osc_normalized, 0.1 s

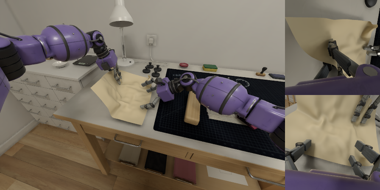R 666 149 20, 0 84 -54, 98 11 17, 128. L 748 323 60, 21 -28 -94, 22 -92 32, 0. Camera 197 22 427, 75 21 -63, 26 -96 0

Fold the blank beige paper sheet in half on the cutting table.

[0.000, 0.000, 0.000, 0.000, 0.000, 0.000, -1.00, 0.000, 0.027, -0.041, -0.182, 0.001, 0.021, 0.99]
